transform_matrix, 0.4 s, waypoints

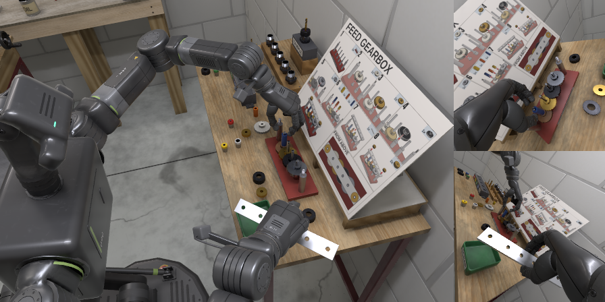R 508 -107 138, 25 28 -93, 62 69 37, 26, tips 15 25 124, 24 66 126, 6 67 125, -10 43 56, -22 42 51. L 589 205 107, 0 0 -100, -87 49 0, 26, tips 14 -26 124, 24 -67 125, 7 -67 125, -10 -40 66, -21 -39 60. Base. Camera 404 -448 782, 2 67 -74, 98 -14 -10
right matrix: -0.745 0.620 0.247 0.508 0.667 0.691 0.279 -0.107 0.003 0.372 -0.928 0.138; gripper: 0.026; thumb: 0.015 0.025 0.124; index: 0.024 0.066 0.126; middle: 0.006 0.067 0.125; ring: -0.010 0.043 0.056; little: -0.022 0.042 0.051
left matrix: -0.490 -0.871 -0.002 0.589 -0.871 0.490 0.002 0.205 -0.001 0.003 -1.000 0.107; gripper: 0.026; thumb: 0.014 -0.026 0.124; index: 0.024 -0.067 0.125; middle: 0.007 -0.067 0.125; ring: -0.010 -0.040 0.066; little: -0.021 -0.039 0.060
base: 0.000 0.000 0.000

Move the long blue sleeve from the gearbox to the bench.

right matrix: -0.745 0.620 0.247 0.508 0.667 0.691 0.280 -0.107 0.003 0.373 -0.928 0.138; gripper: 0.011; thumb: 0.018 0.050 0.116; index: 0.023 0.054 0.123; middle: 0.006 0.057 0.122; little: -0.021 0.042 0.051
left matrix: -0.490 -0.872 -0.002 0.591 -0.872 0.490 0.003 0.206 -0.001 0.003 -1.000 0.077; gripper: 0.025; thumb: 0.015 -0.026 0.124
